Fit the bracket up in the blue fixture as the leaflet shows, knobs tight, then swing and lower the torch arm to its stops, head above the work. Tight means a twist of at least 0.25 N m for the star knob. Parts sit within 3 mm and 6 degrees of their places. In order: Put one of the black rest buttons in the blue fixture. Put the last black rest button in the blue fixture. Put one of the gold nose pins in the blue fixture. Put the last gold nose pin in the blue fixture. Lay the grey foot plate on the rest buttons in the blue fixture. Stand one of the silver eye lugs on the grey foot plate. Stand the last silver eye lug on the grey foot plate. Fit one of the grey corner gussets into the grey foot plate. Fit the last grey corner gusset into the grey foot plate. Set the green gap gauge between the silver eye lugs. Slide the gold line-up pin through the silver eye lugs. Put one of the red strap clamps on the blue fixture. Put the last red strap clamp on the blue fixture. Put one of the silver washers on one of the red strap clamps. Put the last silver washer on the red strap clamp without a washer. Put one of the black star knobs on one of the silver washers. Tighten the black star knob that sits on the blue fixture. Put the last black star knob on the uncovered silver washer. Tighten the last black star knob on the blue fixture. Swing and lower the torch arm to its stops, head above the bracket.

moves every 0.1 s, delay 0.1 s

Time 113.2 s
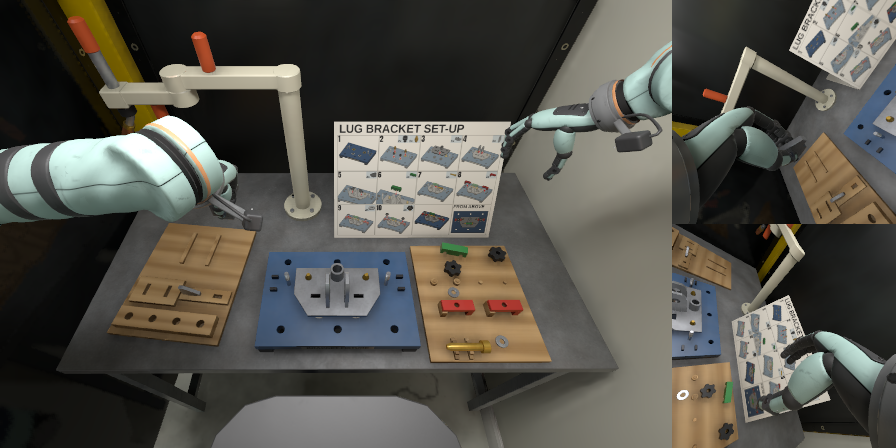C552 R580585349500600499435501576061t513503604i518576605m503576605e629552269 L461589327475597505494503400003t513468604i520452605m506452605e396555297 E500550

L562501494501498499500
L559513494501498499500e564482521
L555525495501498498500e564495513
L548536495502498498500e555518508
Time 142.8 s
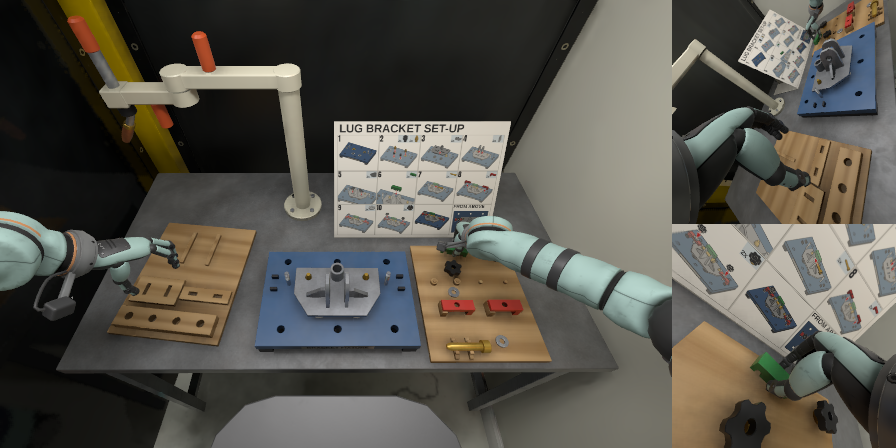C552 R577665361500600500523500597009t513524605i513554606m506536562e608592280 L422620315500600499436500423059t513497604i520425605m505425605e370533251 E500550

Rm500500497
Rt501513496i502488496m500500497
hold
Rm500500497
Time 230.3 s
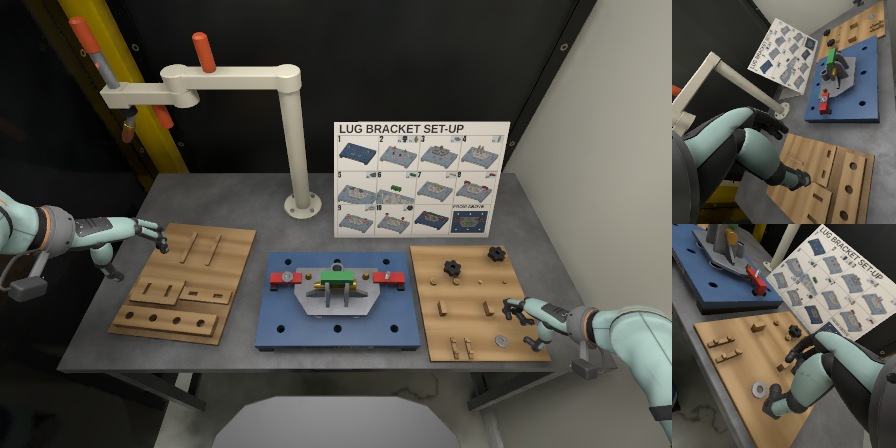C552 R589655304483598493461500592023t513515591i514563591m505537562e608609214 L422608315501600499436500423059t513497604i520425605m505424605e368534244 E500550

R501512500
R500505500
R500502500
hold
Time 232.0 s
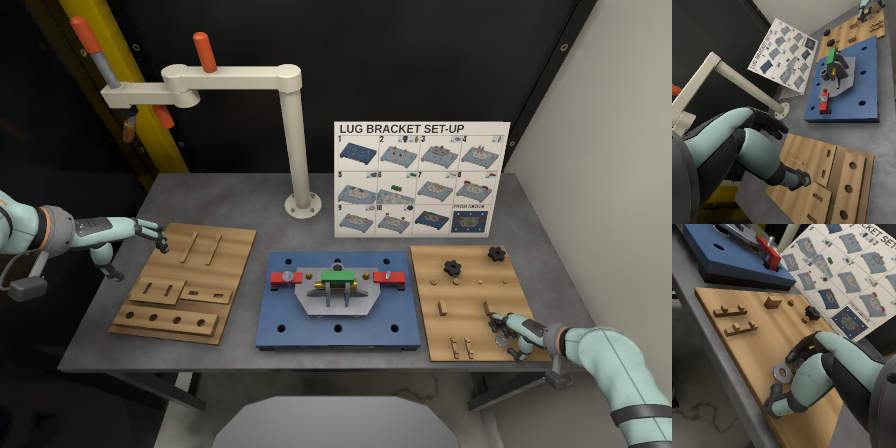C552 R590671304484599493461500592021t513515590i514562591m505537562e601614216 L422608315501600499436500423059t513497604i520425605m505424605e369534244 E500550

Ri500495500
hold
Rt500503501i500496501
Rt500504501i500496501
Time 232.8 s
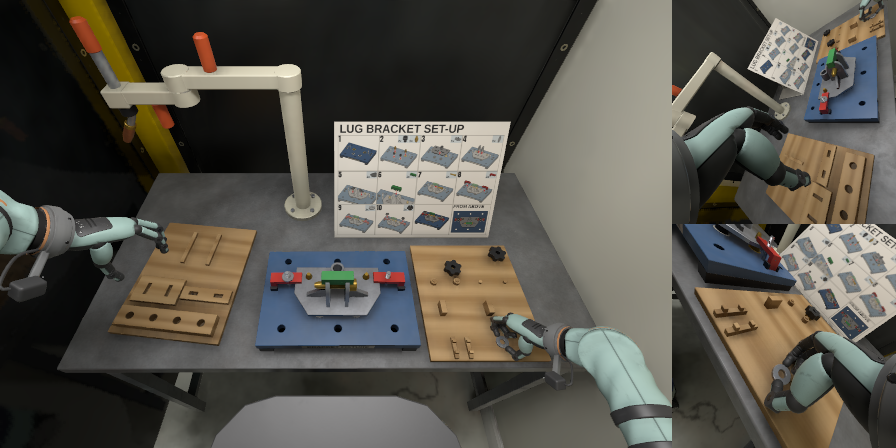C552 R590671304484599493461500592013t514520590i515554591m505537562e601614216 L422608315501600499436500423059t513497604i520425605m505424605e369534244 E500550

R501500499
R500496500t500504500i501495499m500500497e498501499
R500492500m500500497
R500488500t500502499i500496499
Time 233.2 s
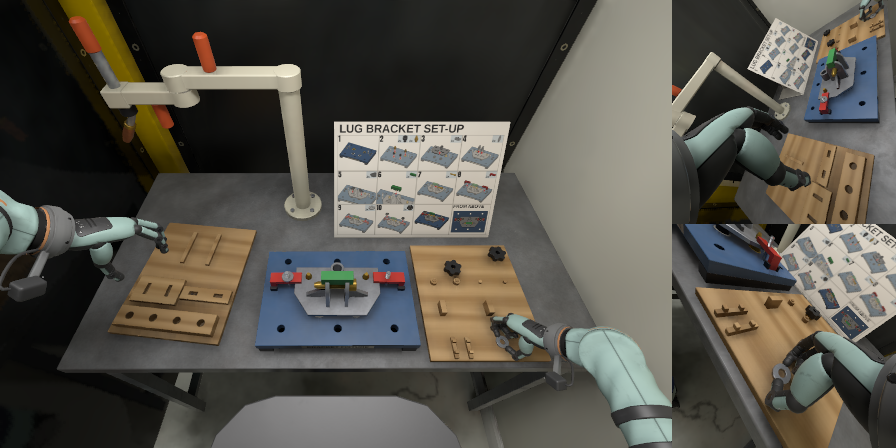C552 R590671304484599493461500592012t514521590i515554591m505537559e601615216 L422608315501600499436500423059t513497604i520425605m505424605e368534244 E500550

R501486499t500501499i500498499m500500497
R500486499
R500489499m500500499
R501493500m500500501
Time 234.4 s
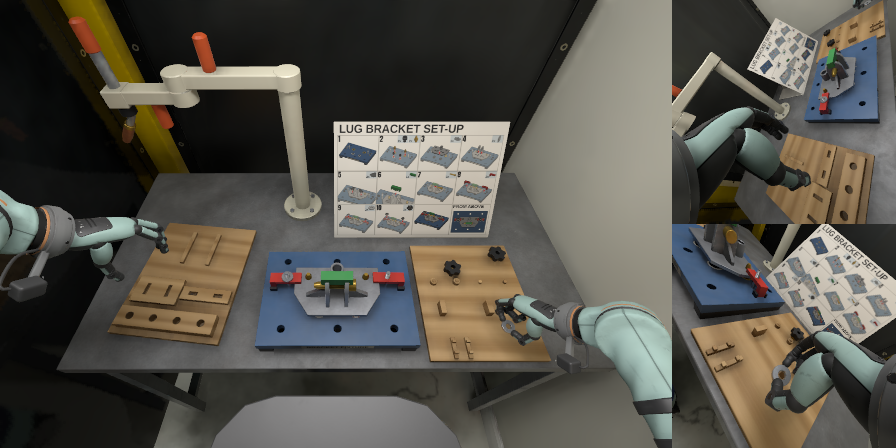C552 R584651307484598492462501593012t514521591i515554591m505537557e606611216 L422608315501600499436500423059t513497604i520425605m505424605e368534244 E500550

R449480527495503500500m500500499e492512544
R445489529496503500500t500503498i501496499m500501498e483515548
R443495530496503500500m500500498e475517549
R444497529496503500500m500500498e469515549
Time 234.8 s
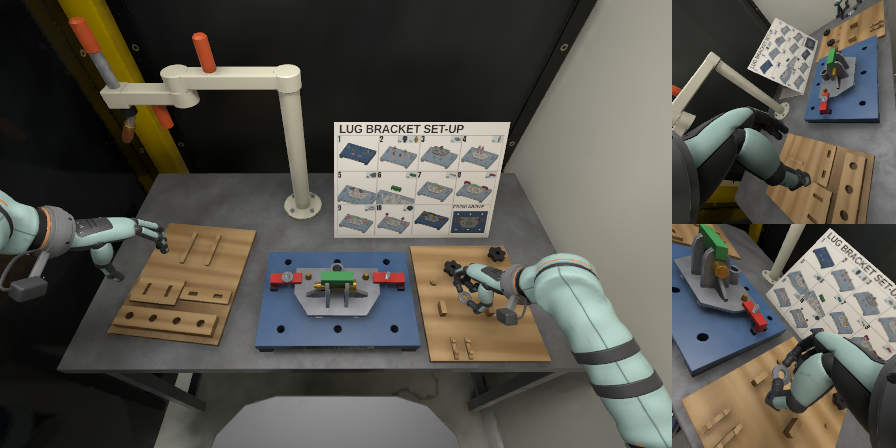C552 R561644318485598486466508594011t514522590i515554591m505537555e603615233 L422608315501600499436500423059t513497604i520425605m505424605e368534244 E500550

R445498528496503500500m500500498e465511546
R447500527496503501500e463506542
R452501524497503501500e465503535
R467505516498502500500
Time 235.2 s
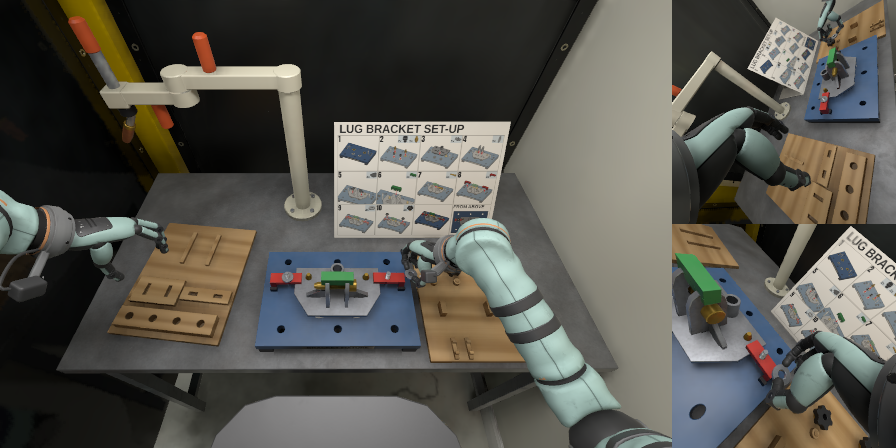C552 R537645331484597480470514594011t514522590i515554592m505537553e588620254 L422608315501600499436500423059t513497604i520425605m505424605e369534243 E500550

R482509508
R493507503
R499504500
Rt500500499i500496498
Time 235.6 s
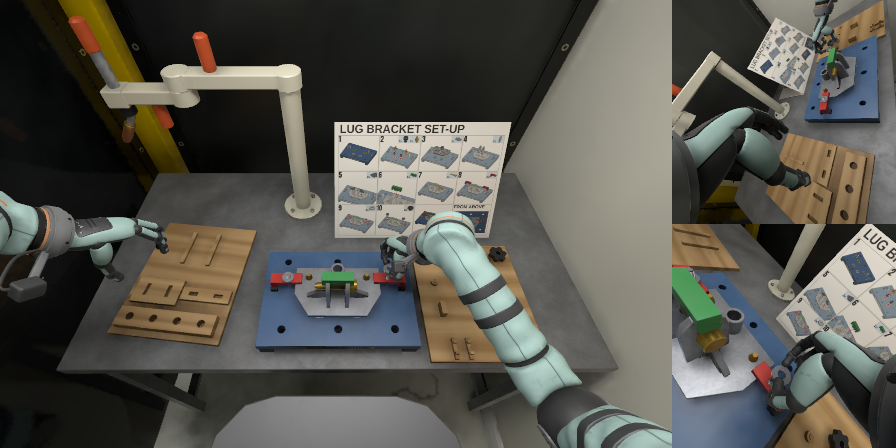C552 R529648334484596479472516595011t514523590i515554592m505537553e581620261 L422608315501600499436500423059t513497604i520425605m505424605e369534243 E500550

Rt500499500i500497499m500500501
Rm500500502
Rm500500503
R501499499t500502499i500497499
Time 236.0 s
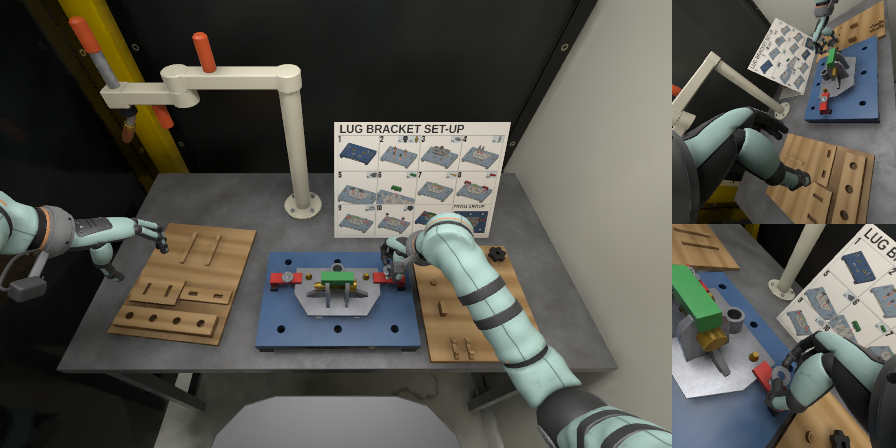C552 R529648335484596479472516595012t514521591i515553592m505537554e580621261 L422608315501600499436500423059t513497604i520425605m505424605e369534243 E500550

hold
R502499499
R503499498
hold
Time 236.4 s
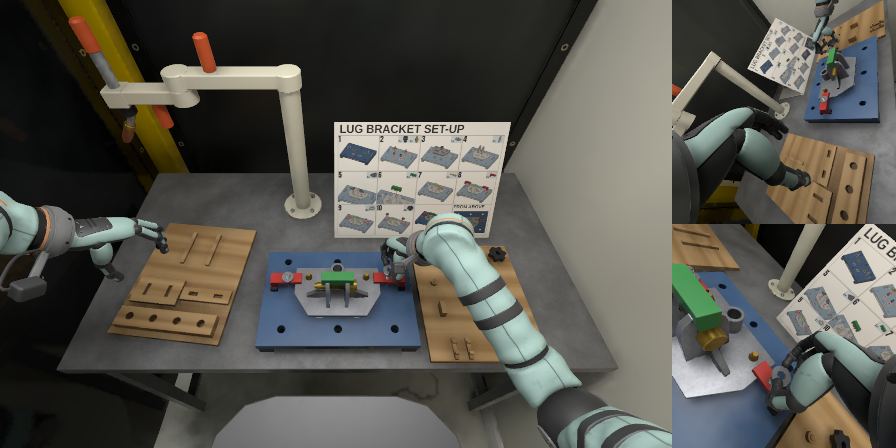C552 R529648334484596479472516595011t514522591i515554592m505537556e580621260 L422608315501600499436500423059t513497604i520425605m505424605e369534243 E500550

hold
hold
R501499499501500506500
R502500499502500511500
R503500499503501512500
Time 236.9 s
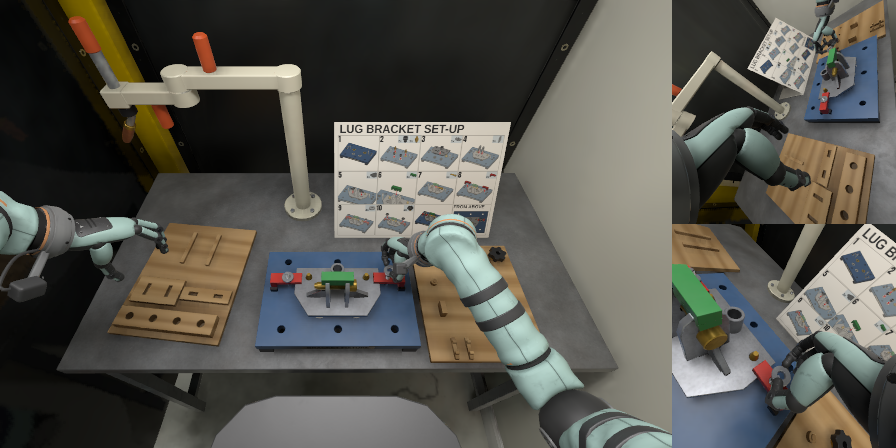C552 R530649334480596480471514595011t515522591i515554592m505537556e581621259 L422608315501600499436500423059t513497604i520425605m505424605e369534243 E500550

R502501498503501510500
R501501499502500506500
R501503499
R501506499
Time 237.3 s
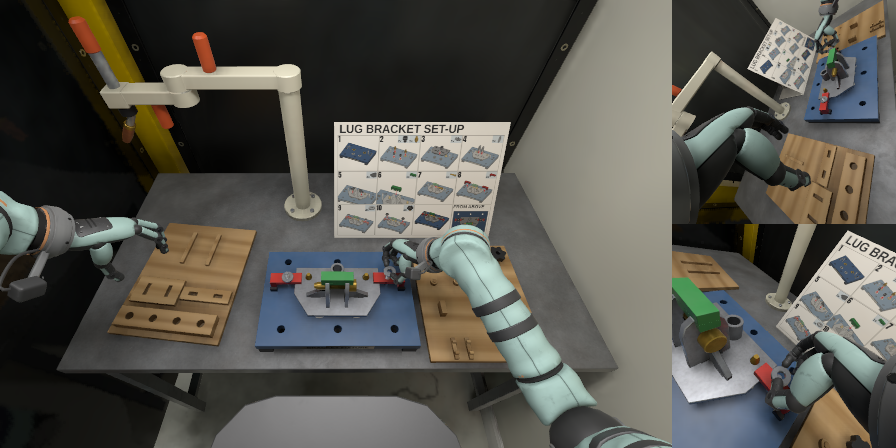C552 R529649334467593483470507595011t515522591i515554592m505537556e583622255 L422608315501600499436500423059t513497604i520425605m505424605e368534244 E500550

R501508499
R501508499
R501507499
R501505499
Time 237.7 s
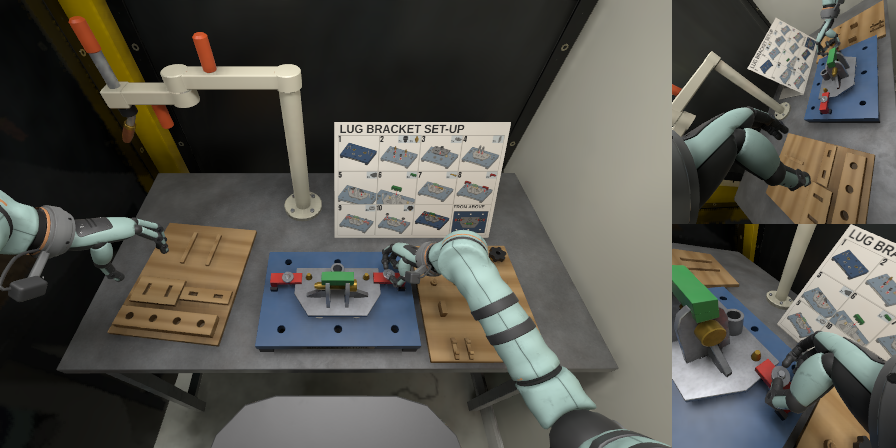C552 R530653334467593483470507595011t515522591i515554592m505537556e583622254 L422608315501600499436500423059t513497604i520425605m505424605e369534243 E500550

R501503499
hold
hold
hold
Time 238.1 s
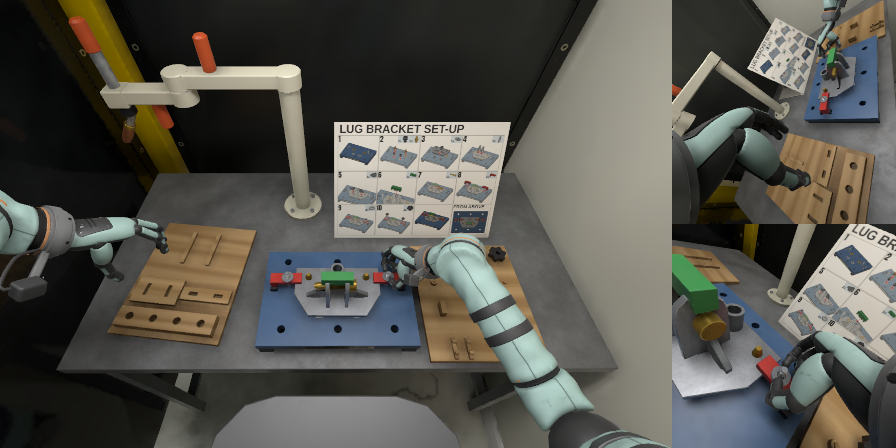C552 R530655334467593483470506595011t515522591i515554592m505537556e582622254 L422608315501600499436500423059t513497604i520425605m505424605e369534244 E500550

Ri500498499
Rt499500500i500499500
Rt500499500i500501500
Rt500498500i500502500
Rt500497500i500503500
Rt499494500i499508500m500500502
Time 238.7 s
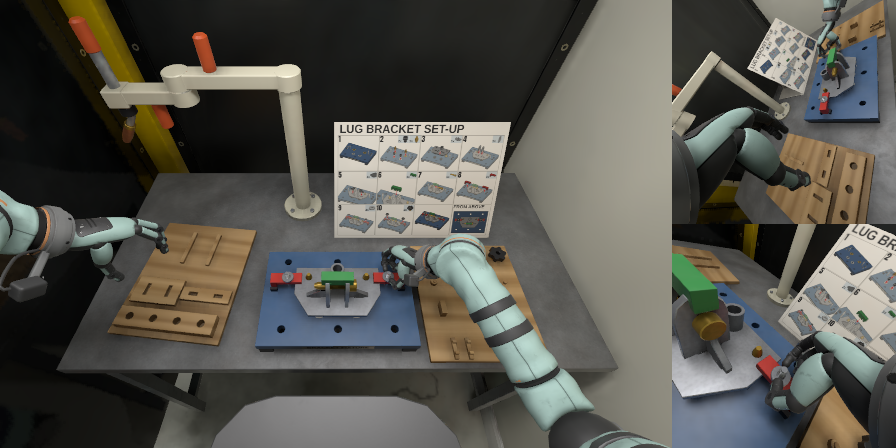C552 R530655334467593483470506595013t514521591i514555592m505537556e582622254 L422608315501600499436500423059t513497604i520425605m505424605e369534244 E500550

Rt499496500m500499504
Ri499505499m500500504
Rm500500504
hold
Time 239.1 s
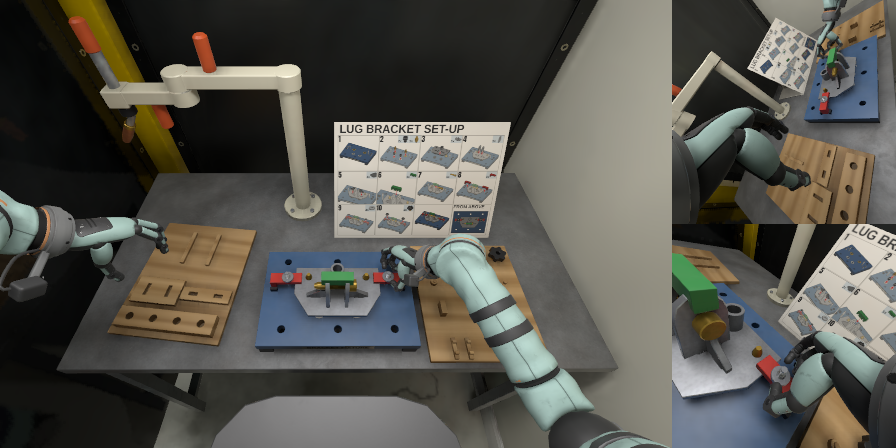C552 R530655334467593483470507595021t514516591i514562592m505537559e582622254 L422608315501600499436500423059t513497604i520425605m505424605e369534244 E500550

R501496499
R501493499
R501488499m500500501
R500482499
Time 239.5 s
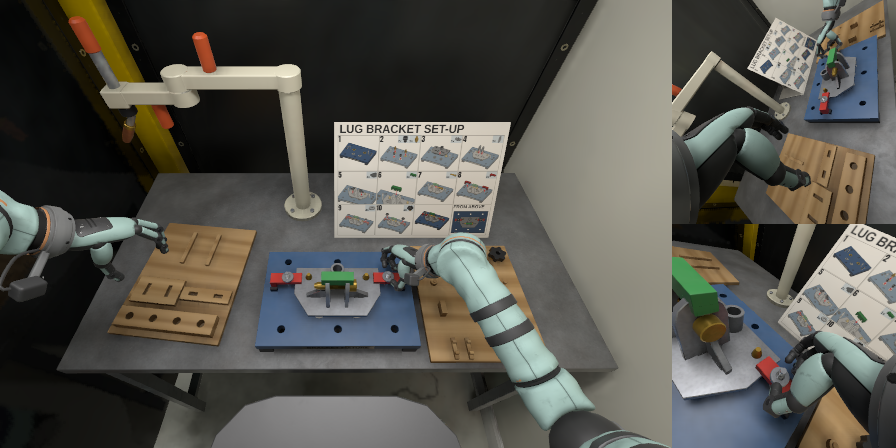C552 R530654334467593483470506595021t514516591i514562591m505537562e583622254 L422608315501600499436500423059t513497604i520425605m505424605e369534244 E500550

R511481502500500499500t500499500i500501500
R529485507502500497500
R544491512503500494500t500497500i500503500e520492503
R555495515504500493500e522490502
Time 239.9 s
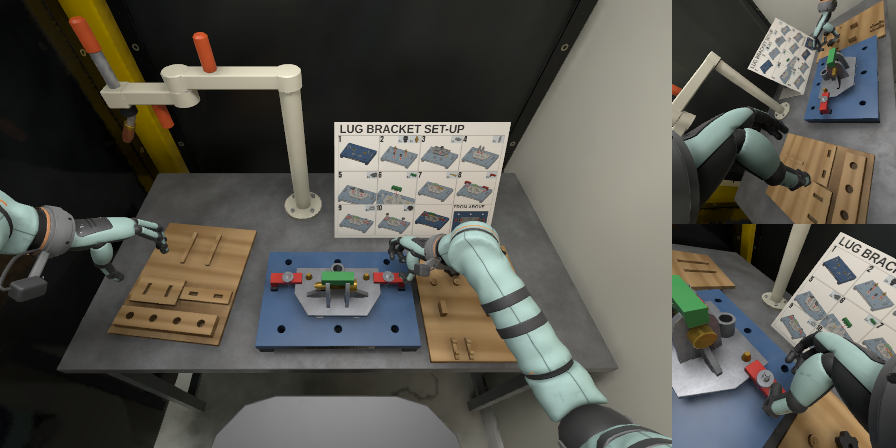C552 R536647336469594485470506595022t514516591i514563591m505537563e587620256 L422608315501600499436500423059t513497604i520425605m505424605e369534244 E500550

R559498516504501492500t499496500i499504500
R559499516504501492500
R558499516504501492500t499496500i499504500
R559498516504501492500
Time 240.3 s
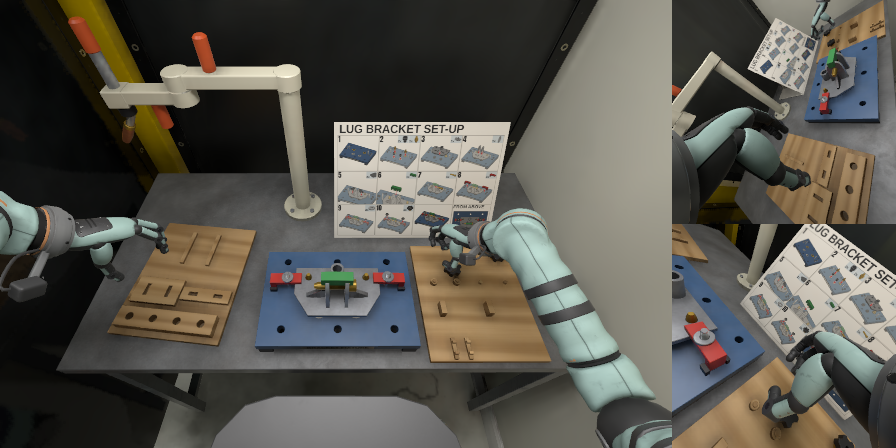C552 R560647344480597490472504596028t513512591i513567591m505537563e597615257 L422608315501600499436500423059t513497604i520425605m505424605e368534243 E500550

R559498516504500492500t500497502i500504502e516488505
R558498516504500491500t501497502e512489507
R555503515504501492500t501497503i500503503
R548511513504501493500
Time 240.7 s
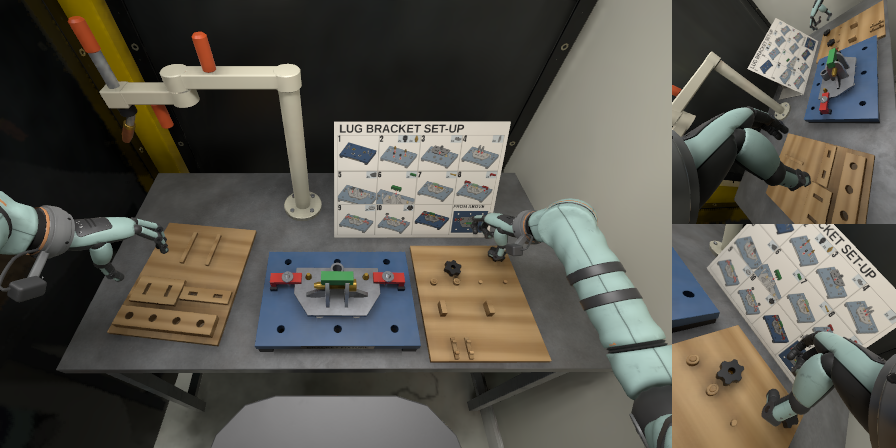C552 R587646351492600496472502596033t513509592i513571593m505537563e605609259 L422608315501600499436500423059t513497604i520425605m505424605e368534243 E500550

R535516509503501494500t500499501
R518517505
R506514501501500498500t499500500
R501508499
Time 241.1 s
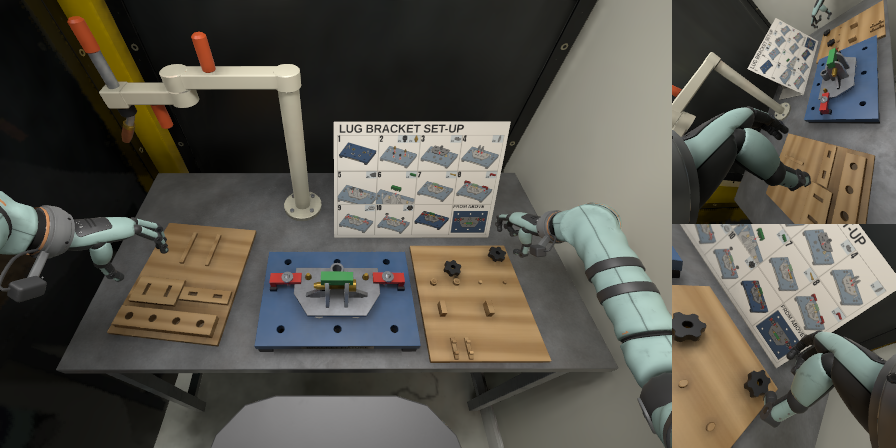C552 R603653356499600500473500596036t513507594i513573595m505537563e606607262 L422608315501600499436500423059t513497604i520425605m505424605e368534243 E500550

R499503499
hold
R500499499
hold
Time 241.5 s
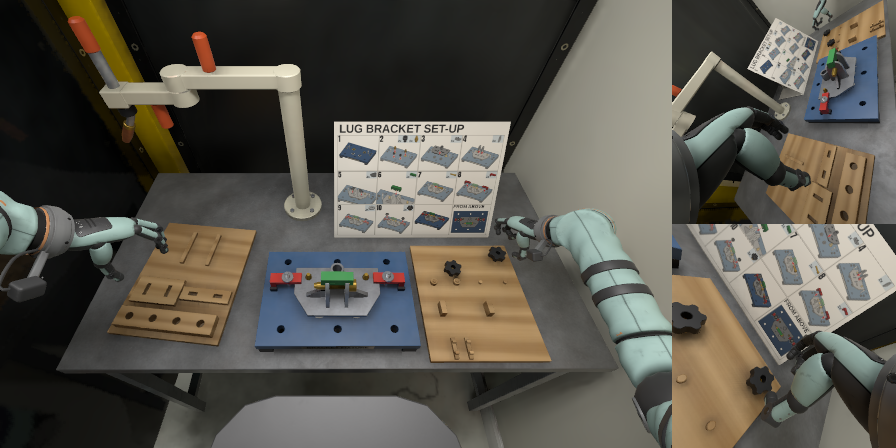C552 R603656356500600500473500596036t513507594i513573595m505537563e605607262 L422608315501600499436500423059t513497604i520425605m505424605e368533243 E500550

hold
hold
hold
R499498499
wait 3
Rt500499501i500501501
Rt501497505i500504506
Rt501491509i499510509
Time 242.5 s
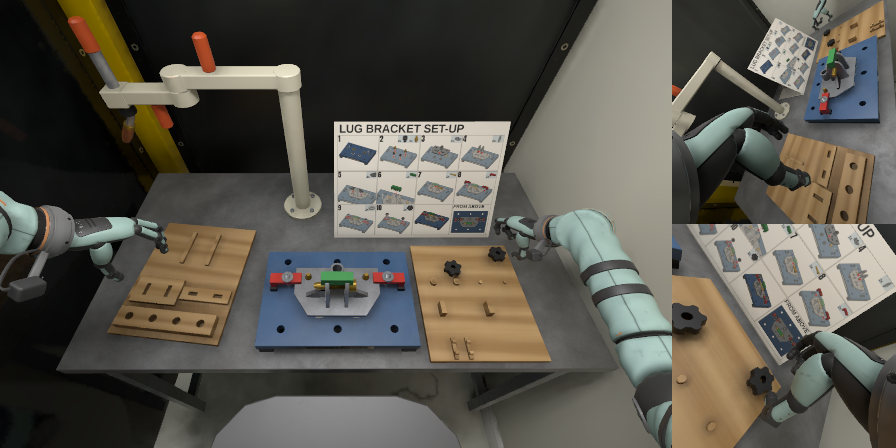C552 R603655356500600500473500596037t512506594i513573595m505537563e605607262 L422608315501600499436500423059t513497604i520425605m505424605e368534243 E500550

Rt501486509i500514508
Rt502487505i501511504
Rt500492501
Rt499496499
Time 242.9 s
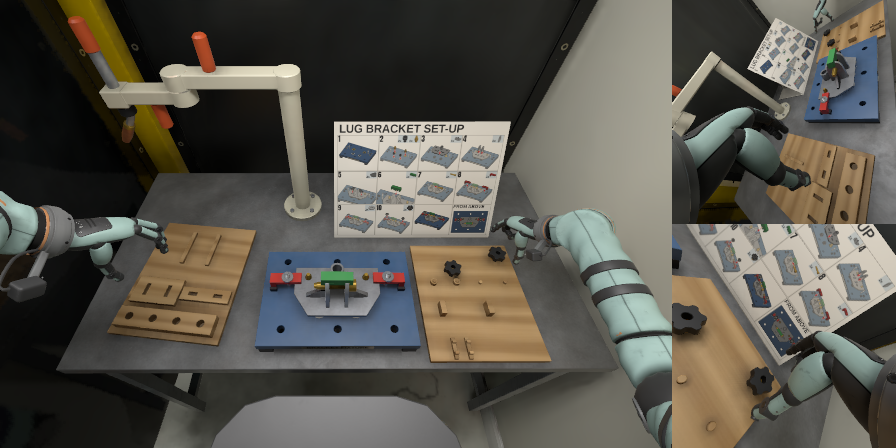C552 R603655356500600500473500596058t514492604i513589604m505537563e605607262 L422608315501600499436500423059t513497604i520425605m505424605e368534243 E500550

hold
hold
R499501499t500505501i500496501
R499503499t500508501i500493501
R500504499t500509501i500492501
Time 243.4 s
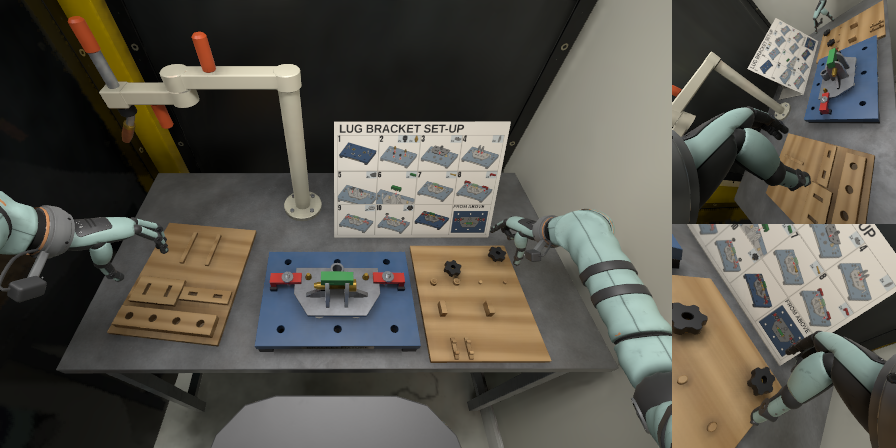C552 R603656356500600500473500596058t513492604i513587605m505537563e605607262 L422608315501600499436500423059t513497604i520425605m505424605e368534243 E500550

R500505499t500509500i500492500
R500508499t500506500i500494500
R500511499t500506500i500494500
R500513499
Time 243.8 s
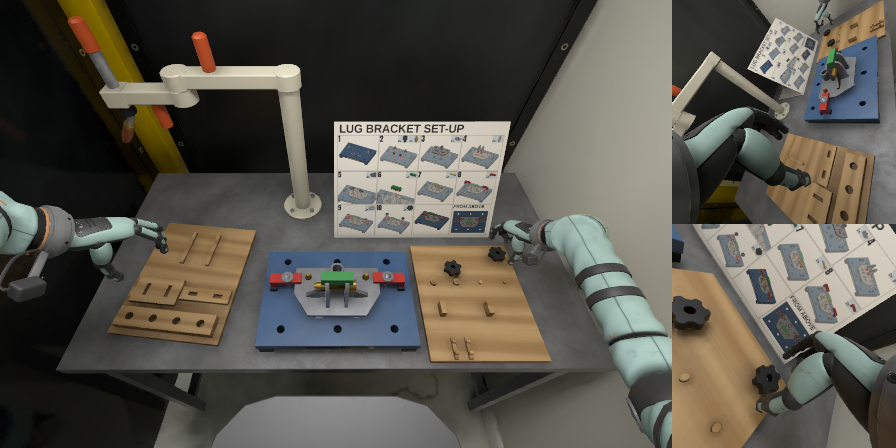C552 R603660356500600500473500596043t513502604i513577605m505537563e604608262 L422608315501600499436500423059t513497604i520425605m505424605e368534243 E500550

R500513499t500511500i500491500m500500499
R500507499t500504500i500496500
R500501499t500510500i500490500m500500498
Rt500497500i500503500m500500501
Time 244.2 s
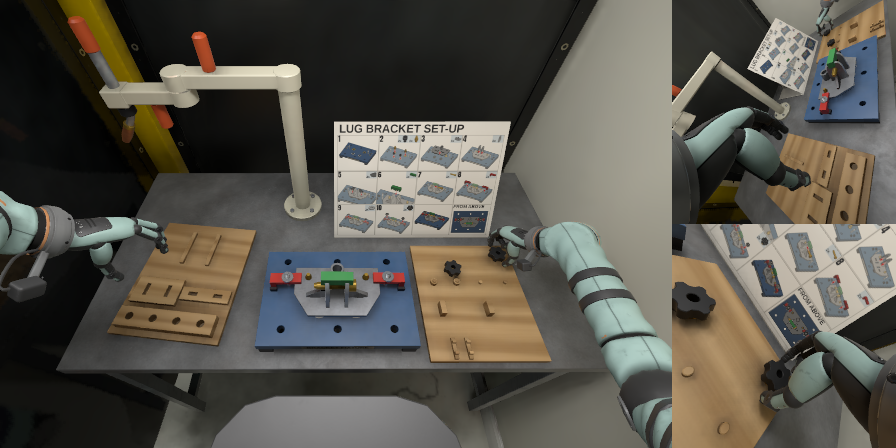C552 R602665356500600500473500596032t513509604i513570605m505537562e602609263 L422608315501600499436500423059t513497604i520425605m505424605e368534243 E500550

Rt500501500i500498500m500500501
Rt500504500i500494500
Rt500512500i500488500
Rt500512500i500488500
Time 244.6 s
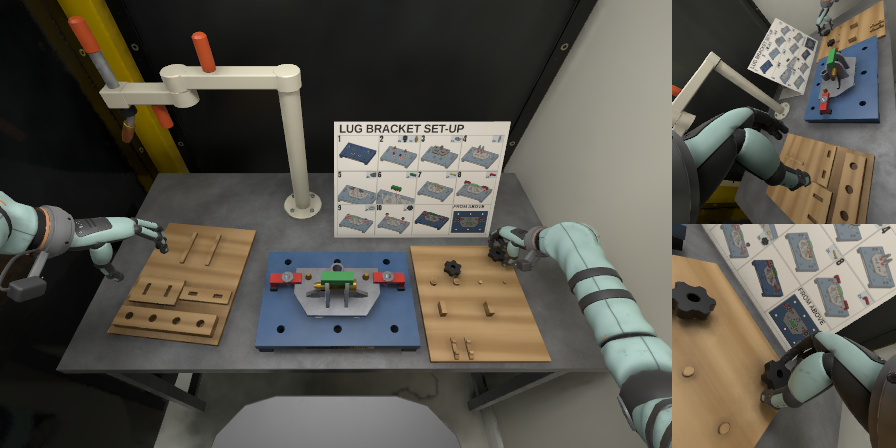C552 R602665356500600500473500596027t513512604i513565605m505537562e602609263 L422608315501600499436500423059t513497604i520425605m505424605e368534243 E500550

Rt500502500i500498500
Rt501507499i501492498m500500498
Rt501515496i502484495m500500497
Rt501519495i502481494
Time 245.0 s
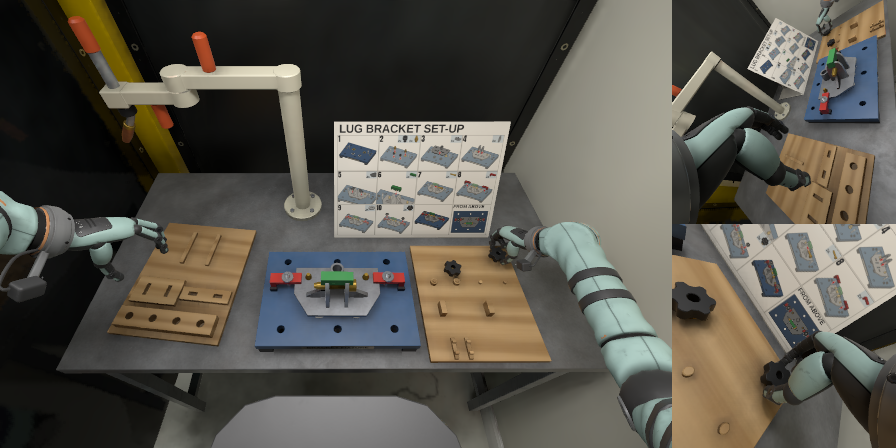C552 R602665356500600500473500596021t513516605i513561605m505537562e602609263 L422608315501600499436500423059t513497604i520425605m505424605e368534243 E500550

Rm500500497
Rt502521495i502481495m500500497
hold
Rm500500497
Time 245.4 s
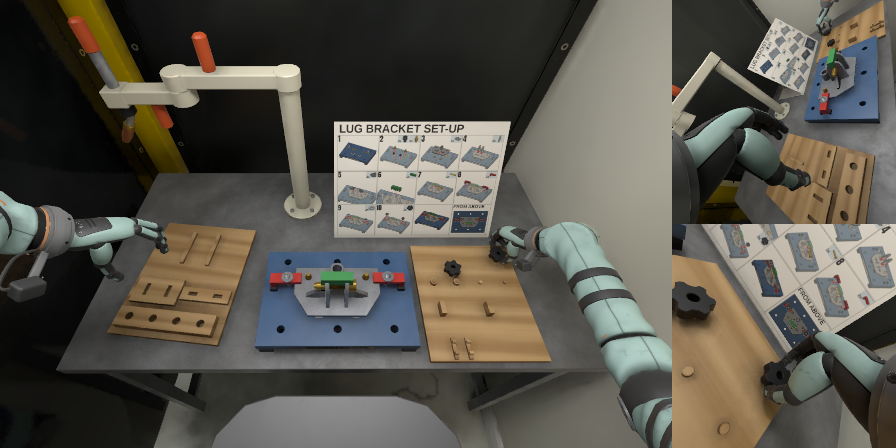C552 R602665356500600500473500596019t513517604i513560605m505537558e602609263 L422608315501600499436500423059t513497604i520425605m505424605e368534243 E500550

hold
R500496499
R500493499i502480494m500500498
R501490499
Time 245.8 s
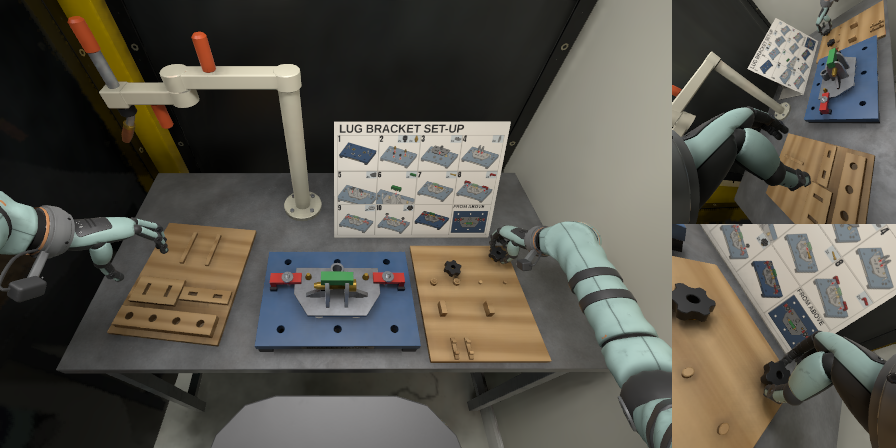C552 R602664356500600500473500596019t513517604i513560605m505537555e602609263 L422608315501600499436500423059t513497604i520425605m505424605e368534243 E500550

R501489499
R500491499m500501498
R500494499
hold
